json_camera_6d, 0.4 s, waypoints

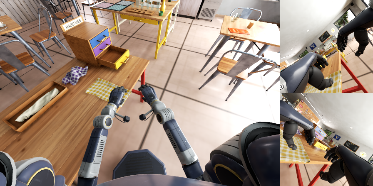R 14 7 689, -28 -2 96, -33 -94 -12, 45, tips 15 17 124, 21 77 125, 4 77 125, -13 77 122, -27 80 109. L -105 18 682, 16 -6 99, -19 98 9, 44, tips 15 -17 124, 21 -76 125, 4 -77 125, -13 -77 122, -28 -79 109. Base. Head -6 54. Camera 662, 0 -58 -81
{"right": {"position": [0.014, 0.007, 0.689], "rotation": [-0.902, 0.352, -0.250, -0.333, -0.936, -0.118], "gripper": 0.045, "thumb": [0.015, 0.017, 0.124], "index": [0.021, 0.077, 0.125], "middle": [0.004, 0.077, 0.125], "ring": [-0.013, 0.077, 0.122], "little": [-0.027, 0.080, 0.109]}, "left": {"position": [-0.105, 0.018, 0.682], "rotation": [0.969, 0.201, -0.144, -0.190, 0.978, 0.089], "gripper": 0.044, "thumb": [0.015, -0.017, 0.124], "index": [0.021, -0.076, 0.125], "middle": [0.004, -0.077, 0.125], "ring": [-0.013, -0.077, 0.122], "little": [-0.028, -0.079, 0.109]}, "base": [0.000, 0.000, 0.000], "head": [-0.098, 0.949]}

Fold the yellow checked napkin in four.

{"right": {"position": [0.015, 0.007, 0.689], "rotation": [-0.902, 0.351, -0.252, -0.331, -0.936, -0.118], "gripper": 0.045, "thumb": [0.015, 0.017, 0.124], "index": [0.021, 0.076, 0.125], "middle": [0.004, 0.077, 0.125], "ring": [-0.013, 0.077, 0.122], "little": [-0.027, 0.079, 0.109]}, "left": {"position": [-0.104, 0.018, 0.682], "rotation": [0.969, 0.202, -0.142, -0.191, 0.978, 0.088], "gripper": 0.045, "thumb": [0.015, -0.017, 0.124], "index": [0.021, -0.076, 0.125], "middle": [0.004, -0.076, 0.125], "ring": [-0.013, -0.077, 0.122], "little": [-0.028, -0.079, 0.109]}, "base": [0.009, -0.077, 0.159], "head": [-0.097, 0.949]}
